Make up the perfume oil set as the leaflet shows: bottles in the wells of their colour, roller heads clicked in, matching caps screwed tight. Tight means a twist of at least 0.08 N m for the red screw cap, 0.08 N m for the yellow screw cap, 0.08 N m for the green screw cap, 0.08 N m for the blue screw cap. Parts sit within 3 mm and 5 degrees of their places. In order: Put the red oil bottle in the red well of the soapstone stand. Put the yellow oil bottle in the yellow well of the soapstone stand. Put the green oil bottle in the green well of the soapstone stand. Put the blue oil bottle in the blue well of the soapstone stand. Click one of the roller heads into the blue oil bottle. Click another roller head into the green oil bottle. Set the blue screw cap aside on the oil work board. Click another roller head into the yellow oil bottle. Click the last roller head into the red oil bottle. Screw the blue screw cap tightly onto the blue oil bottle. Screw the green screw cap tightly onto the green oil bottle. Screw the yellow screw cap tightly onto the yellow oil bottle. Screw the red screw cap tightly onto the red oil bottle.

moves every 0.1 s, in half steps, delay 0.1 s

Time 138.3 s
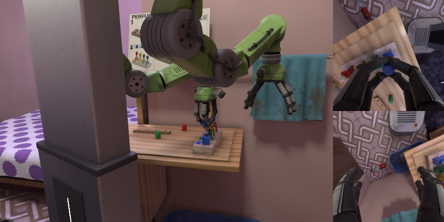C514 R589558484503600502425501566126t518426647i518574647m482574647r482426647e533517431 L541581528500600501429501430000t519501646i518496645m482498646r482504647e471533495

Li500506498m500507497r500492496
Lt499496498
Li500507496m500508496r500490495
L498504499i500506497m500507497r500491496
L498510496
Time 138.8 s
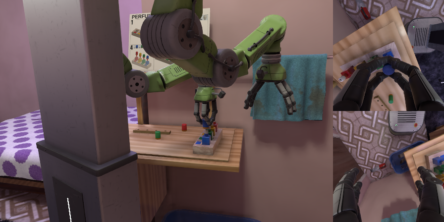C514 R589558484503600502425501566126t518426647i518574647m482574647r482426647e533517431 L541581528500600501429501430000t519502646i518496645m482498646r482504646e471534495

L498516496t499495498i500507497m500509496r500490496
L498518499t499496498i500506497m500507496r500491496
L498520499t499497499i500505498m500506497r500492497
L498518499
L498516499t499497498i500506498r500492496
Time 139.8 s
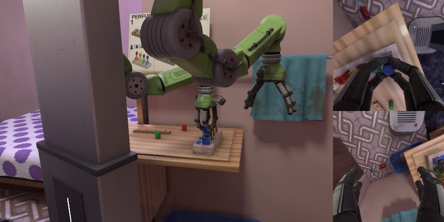C514 R589558484503600502425501566126t518426647i518574647m482574647r482426647e533517431 L541588528500600501429501430000t519502646i518496646m482498645r482504646e471535495

Lt499495497i500508496m500509496r500489495
hold
L498500499500528500500i500509496m500510496r500488495
L498500499500570500500t499493497i500510495m500511495r500487494
L498502499500600500500
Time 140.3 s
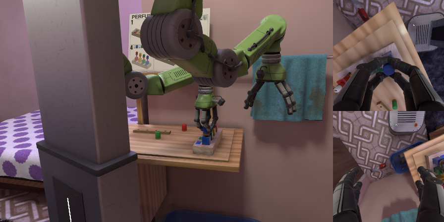C514 R589558484503600502425501566126t518426647i518574647m482574647r482426647e533517431 L541588527500600501415501447000t519502645i518496646m482498646r482505647e471535495

L498504499500610500500t499495498i500508496m500508496r500489494
L498504499500612500500t499496498i500507497m500507496r500490495
L497504500500612500500m500508496r500489495
L497504500500612500500t499495497i500509496m500509496r500487494
L498502499500612500500i500510496m500510496
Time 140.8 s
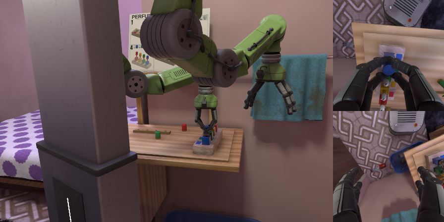C514 R589558484503600502425501566126t518426647i518574647m482574647r482426647e533517431 L541588527501600500406501533000t519501645i518495646m482498645r482505647e471534495

L498502499500612500500t499494497i500510495m500510495r500486493
L497502500500612500500i500511495m500511495
L497502500500612500500
L497502500500612500500m500510495
L498502499500612500500t499495498i500510496r500487494
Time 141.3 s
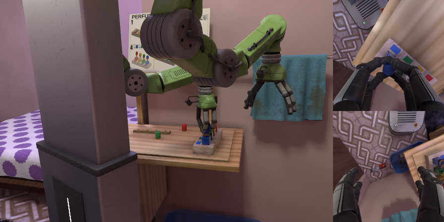C514 R589558484503600502425501566126t518426647i518574647m482574647r482426647e533517431 L540588527501600499487501599000t519501645i518495646m482499645r482505647e471532495

L498502499500612500500m500509496
L498500499500612500500i500509496
L499500502501612498500t499497498i500507496m500507497r500489495
L500500500501612498500t499497499i500506497m500506498r500490496
L498500499501612498500t499497498i500508496m500507496r500489495
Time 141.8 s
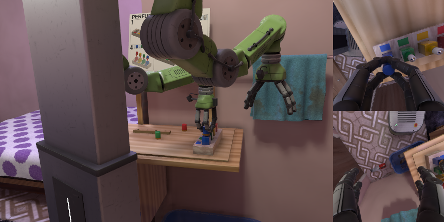C514 R589558484503600502425501566126t518426647i518574647m482574647r482426647e533517431 L540589527500600499570501571000t519501645i518495646m482498646r482505647e471531495

L498500499500612500500t499496498i500509496m500508496
L497500500500612500500t499497499i500507497m500507497r500490495
L499502502500612500500t499495497i500511495m500510495r500487493
L497502500501612498500t499496498i500509496m500508496r500488494
L497502500501612498500
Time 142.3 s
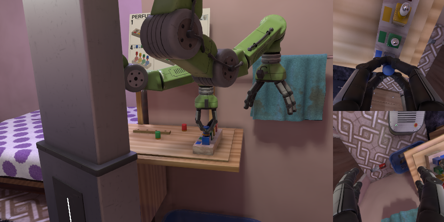C514 R589558484503600502425501566126t518426647i518574647m482574647r482426647e533517431 L540589528499600500595501470000t519501645i518495646m482498645r482505647e471528495

L498502499500612500500t499494497i500512494m500511495r500485493
L498500499500610500500i500511495m500510495r500486493
L497500500500610500500
L499500502500612500500
L498500499500612500500m500511495
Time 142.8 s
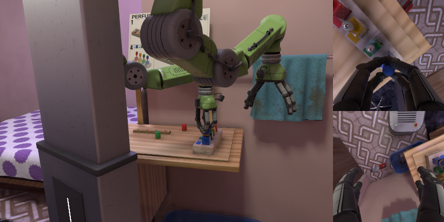C514 R589558484503600502425501566126t518426647i518574647m482574647r482426647e533517431 L541589528499600500536501407000t519501645i518495646m482498645r482505647e471527495

L498500499498584499500i500512494r500485493
L498500499498542499500
Lm500510495r500486493
Li500511495
hold
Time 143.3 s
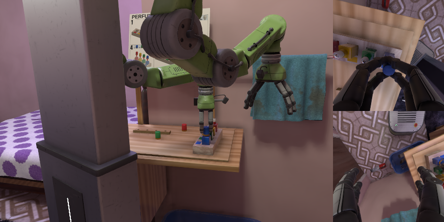C514 R589558484503600502425501566126t518426647i518574647m482574647r482426647e533517431 L541589528500600500488500401000t519501645i518495646m482499645r482505647e471525495

hold
Lt499499499i500507496m500505497r500491495
L498500499500492500500t499509501i500496499m500493500r500503498
L497498500500458500500t499516502i500488501m500485502r500511500
L499496502500420500500t499517502i500486502m500483502r500514501
L497496500502398501500t500512501i500487502m500484502r500512501
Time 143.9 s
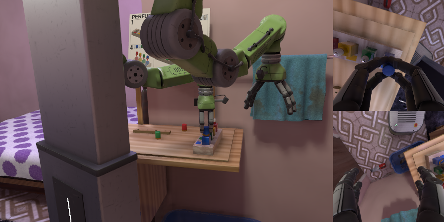C514 R589558484503600502425501566126t518426647i518574647m482574647r482426647e533517431 L541589528500600500507500400007t519512646i518490645m482491645r482511646e471526495

L498498499502392501500t500504500i500490501m500488501r500505500
L500496497501390498500t500499500i500497500m500497500
L500496500501390498500t500499500i500501500m500502500
L498496499500392500500t500499500i500503500
L498496499500392500500
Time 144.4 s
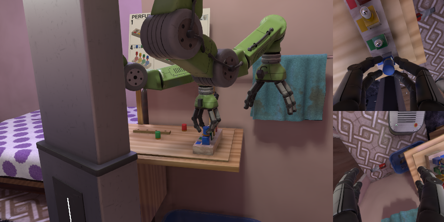C514 R589558484503600502425501566126t518426647i518574647m482574647r482426647e533517431 L541588528500600500586500449022t518518647i518480647m482480647r482518646e471528495

L496498499500392500500
L497500500500390500500m500501500
L497500500500390500500
L498500499500392500500
L498500499500392500500
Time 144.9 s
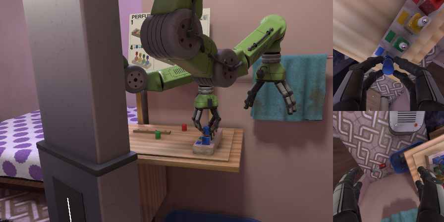C514 R589558484503600502425501566126t518426647i518574647m482574647r482426647e533517431 L540588528500600500594500534020t518518647i518482647m482482647r482518646e471530495

L498498499500392500500
L498498499500392500500
L498498499500392500500
L500496500500390500500
L500498500500392500500
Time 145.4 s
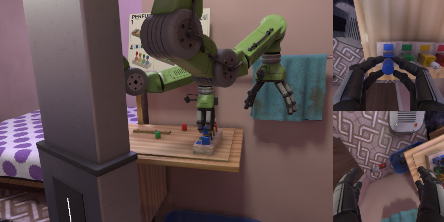C514 R589558484503600502425501566126t518426647i518574647m482574647r482426647e533517431 L540588527500600500516500599020t518518647i518482647m482482647r482518646e471532495

L497500500500392500500
L496498499500392500500
L497498500500390500500
L497500500500390500500
L498500499500392500500
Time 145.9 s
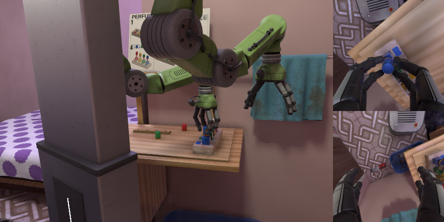C514 R589558484503600502425501566126t518426647i518574647m482574647r482426647e533517431 L541588527500600500427500568020t518518647i518482647m482482647r482518646e471533495

L498498499498398499500t500498500i500503500m500502500r500499500
L498498499498432499500t500495500i500505500m500505500r500496500
L498498499500472500500i500505500
Lt500495500i500506500m500505500r500496500
L498500499500504500500t500495500i500506500m500505500r500496500
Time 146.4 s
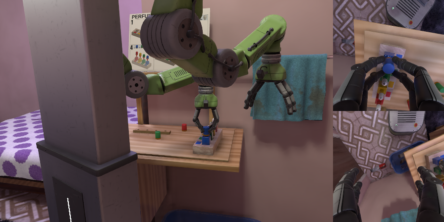C514 R589558484503600502425501566126t518426647i518574647m482574647r482426647e533517431 L541588527500600500401500515011t518513647i518487647m482486647r482515646e471534495

Lt500495500i500506500m500505500r500496500
L497500500500508500500t500495500i500506500m500505500r500496500
L497500500500542500500t500495500i500505499m500505500r500496500
L497500497501582498500t500500499i500502499m500505500r500496500
L497500497501606498500t500501500r500498500
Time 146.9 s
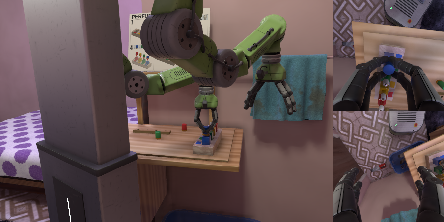C514 R589558484503600502425501566126t518426647i518574647m482574647r482426647e533517431 L541588527500600500407500536000t519507647i518493647m482493647r482510647e471534495

L498500499500612500500t500492496i500513494m500511494r500489495
L500500500500612500500t500483492i500524487m500521487r500478488
L499498502500612500500t500477487i500532479m500529480r500470481
L497498500500612500500i500531480m500525483r500474483
L498498499500612500500t499481489
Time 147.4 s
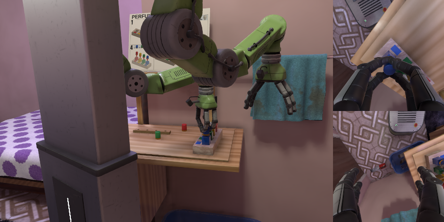C514 R589558484503600502425501566126t518426647i518574647m482574647r482426647e533517431 L541588527500600499469501595000t520503645i518497645m482499644r482506645e471533495

L498498499500610500500
L498498499500612500500m500524484
L498498499501612498500
L498498499501612498500
L498498499500612500500
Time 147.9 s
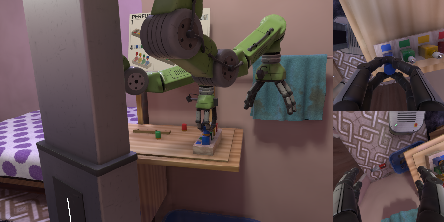C514 R589558484503600502425501566126t518426647i518574647m482574647r482426647e533517431 L540588527500600500571500571000t520503645i518496646m482500643r482507645e471531495

L498498499500610500500
L498500499498612499500r500472483
L498500499498612499500m500523485
L498498499500612500500
L498498499501612498500
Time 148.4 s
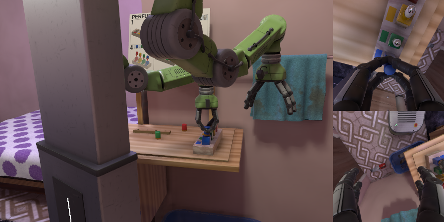C514 R589558484503600502425501566126t518426647i518574647m482574647r482426647e533517431 L541589528499600499598501478000t520503645i518496646m482500643r482507645e471529495

L497498500501612498500
L499498502500610500500
L498500499500612500500i500530480r500471482
L498500499500612500500
L497500500500612500500
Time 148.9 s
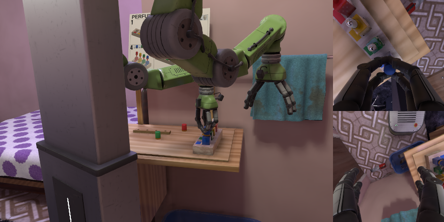C514 R589558484503600502425501566126t518426647i518574647m482574647r482426647e533517431 L541589528499600500544501410000t520502645i518496646m482501643r482507646e471527495

L497500500500606500500
L497500500498572499500
Lm500523485
L498498499500506500500t498484491i500529482m500521487r500473484
Lt498488494i500523487m500515492r500479489
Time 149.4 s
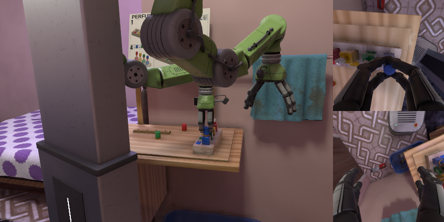C514 R589558484503600502425501566126t518426647i518574647m482574647r482426647e533517431 L541589528500600500474500403000t520502645i518495647m482501643r482508646e471525495

hold
hold
L496498499500498500500t499489494i500522487m500514492r500480489
L496498499500490500500t499498497i500511492m500503497r500490494
L498498499500454500500t499510501i500495498m500489502r500503499
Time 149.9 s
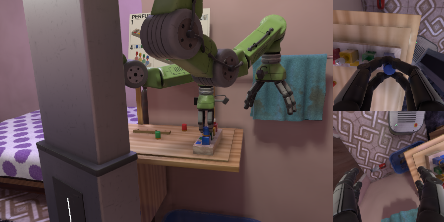C514 R589558484503600502425501566126t518426647i518574647m482574647r482426647e533517431 L541589528500600500476500403000t519503645i518495646m482500643r482507646e471525495

L498496499500414500500t499515502i500487500m500482503r500511501
L498496499500394500500t499516503i500484502m500481504r500513502
L497498497500388500500t499512502r500512502
L498498499500388500500i500496501m500496501r500509502
L498498499500388500500t500501500r500502500
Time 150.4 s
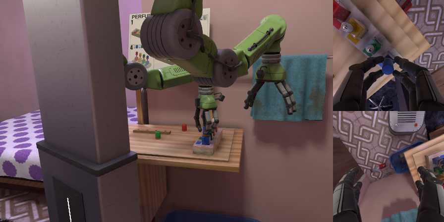C514 R589558484503600502425501566126t518426647i518574647m482574647r482426647e533517431 L541589528499600500560500420024t518521647i518481647m482481647r482520647e471527495

L498498499500388500500t500497500r500498500
L498498499502388501500
L498498499502390501500
L498498499500390500500
L498500499500388500500
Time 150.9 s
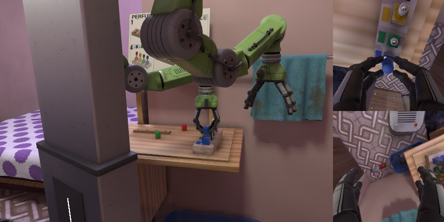C514 R589558484503600502425501566126t518426647i518574647m482574647r482426647e533517431 L540588527499600499600501507021t518518647i518481647m482481647r482518647e471530495

L497500500500388500500
L497498500500388500500
L496500499500390500500
L498500499500390500500
L500500500500388500500
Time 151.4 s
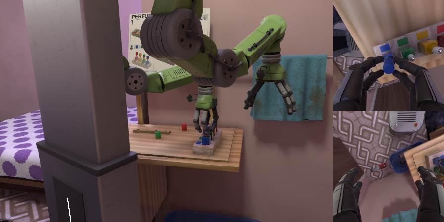C514 R589558484503600502425501566126t518426647i518574647m482574647r482426647e533517431 L540589527500600499548501588021t518518647i518481647m482481647r482518647e471532495

L499498502500388500500
L497500500500388500500
L497500500500388500500
L498498499500388500500
L497498497500388500500
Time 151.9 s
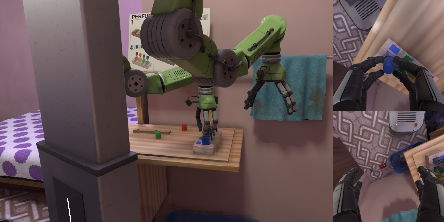C514 R589558484503600502425501566126t518426647i518574647m482574647r482426647e533517431 L540589527501600500452501588021t518518647i518481647m482481647r482518647e471533495

L498498499500388500500
L498498499500390500500
L498500499500396500500t500496500i500504500m500503500r500496500
L498500499500434500500t500493500i500506500m500506500r500494500
Li500506500r500494500
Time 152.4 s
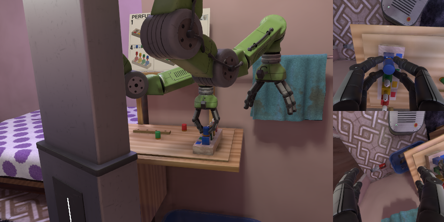C514 R589558484503600502425501566126t518426647i518574647m482574647r482426647e533517431 L541589527500600500402500521017t518516647i518483647m482483647r482517647e471534495

Lt500493500i500506500m500506500r500494500
L498500499500504500500t500494500i500506500m500506500r500494500
Lt500493499i500506499m500506499r500494499
L497500500500512500500i500506499m500506499r500494499
L497500500498546499500t500495497i500507497m500507497r500493497
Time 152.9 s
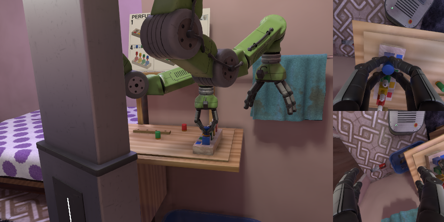C514 R589558484503600502425501566126t518426647i518574647m482574647r482426647e533517431 L541589527500600500402500521000t518506647i518492647m482491647r482508647e471534495

L497500500498586499500t500487494i500518491m500518491r500482491
L500500500500606500500t500480488i500528482m500527483r500472482
L500498500501612498500t500478487i500531480m500529481r500470480
L500498500501612498500m500526484r500473483
L497498500500612500500t499480488i500530481r500473483
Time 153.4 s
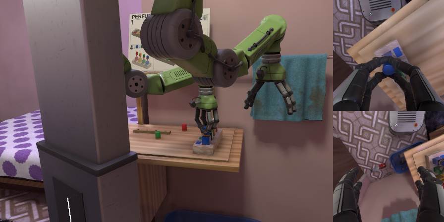C514 R589558484503600502425501566126t518426647i518574647m482574647r482426647e533517431 L541589527501600499454501589000t520502645i518495645m482497644r482503645e471533495

L498498499500612500500i500528483
L498500499500612500500
L498500499501612498500i500528482
L497498500501612498500
L496500499500612500500
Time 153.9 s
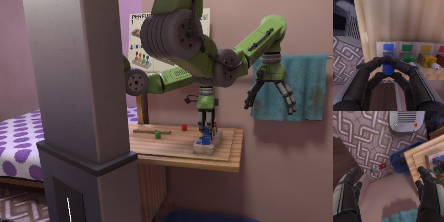C514 R589558484503600502425501566126t518426647i518574647m482574647r482426647e533517431 L541589528500600499550501586000t520501644i518494646m482498644r482504646e471532495

L496500499500612500500i500530481m500525484
L497500497500612500500r500471481
L497502500500610500500
L497502500501612498500
L497502500501612498500
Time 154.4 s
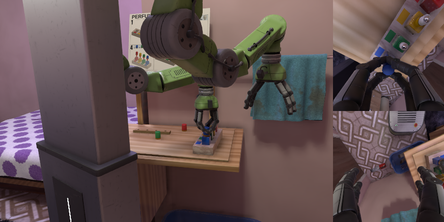C514 R589558484503600502425501566126t518426647i518574647m482574647r482426647e533517431 L540590528499600499599501515000t520500644i518494647m482498644r482504646e471530495

L498502499500612500500i500531480
L498502499500610500500
L498504499500612500500
L498502499500612500500i500533479
L498502499500612500500
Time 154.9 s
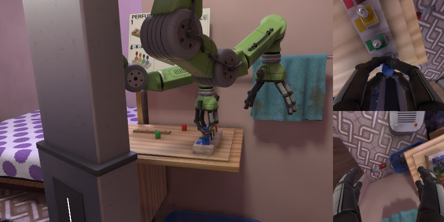C514 R589558484503600502425501566126t518426647i518574647m482574647r482426647e533517431 L541590528499600500558501419000t520498643i518493647m482499643r482508647e471528495

L498502499498612499500t499488493i500529482m500520488r500471482
Re502502501 L498502499498612499500t499492496i500526485m500515491r500476486e500484500
L499502502501606498500t499490494i500529482m500518489r500472483
L500502500501568498500t499491495i500528484m500516491r500474485
L500500500500528500500i500528484m500515491r500474485
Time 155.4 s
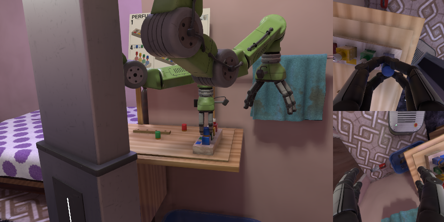C514 R589558484503600502425501566126t518426647i518574647m482574647r482426647e533517431 L541591527500600501474501403000t520497642i518490648m482501642r482509647e471525495

Lt499490495i500531482m500517490r500470483
Lt499488493i500534479m500520488r500467480
Lt498487492i500535477m500521486r500466478
L500496500
L500492500t499488493i500535478m500520487r500466479
L500492500t499495497i500526485m500512493r500475486
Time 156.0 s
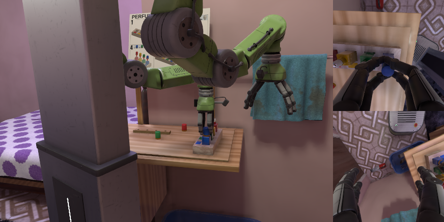C514 R589558484503600502425501566126t518426647i518574647m482574647r482426647e533517431 L541590527499600500472500404000t520497642i518490648m482501642r482509648e471525495

Lt499510502i500507494m500494501r500494495
Lt499521504i500493498m500481504r500508498
Lt499520504i500491499m500481504r500509499
Lt499514503i500491500m500483504
L497498500i500494500m500488502r500505501
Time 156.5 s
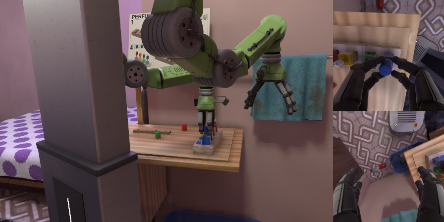C514 R589558484503600502425501566126t518426647i518574647m482574647r482426647e533517431 L541590527500600500472500404020t519518646i518482646m482484646r482517646e471525495

Lt500501500i500498500m500495501
Lm500499500
Li500501500m500502500
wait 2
L494480500500496500500
L489460504500490500500
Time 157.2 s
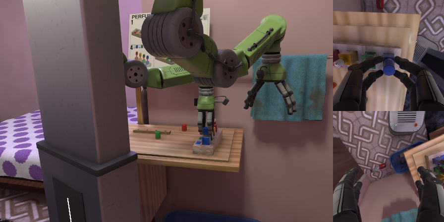C514 R589558484503600502425501566126t518426647i518574647m482574647r482426647e533517431 L541590528500600500472500404023t519519646i518480646m482481646r482519647e471525495

L480446511500470500500
L470446519500448500500
L457460531500422500500
L448478542500404500500
L444498546500394500500
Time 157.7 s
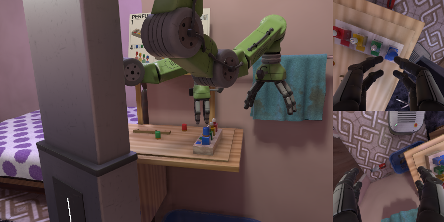C514 R589558484503600502425501566126t518426647i518574647m482574647r482426647e533517431 L534578533500600500516500401023t519519646i518480646m482481646r482519647e466524495

L445510548499394502500t500504500i500497500m500497500r500504500
L448518545499394502500t500506500i500494500m500494500r500506500
L449520543500394500500i500495500
L445522542502394501500
L442520542502396501500
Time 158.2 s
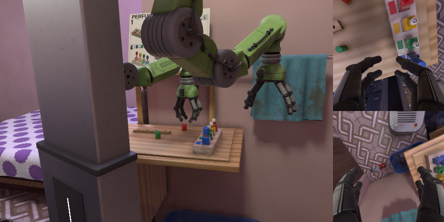C514 R589558484503600502425501566126t518426647i518574647m482574647r482426647e533517431 L522581544501600499586499448032t519524646i518476646m482476646r482524647e461527496

L441520544502394501500
L444522544500394500500
L446522543500394500500
L449520543500394500500
L449520543502394501500
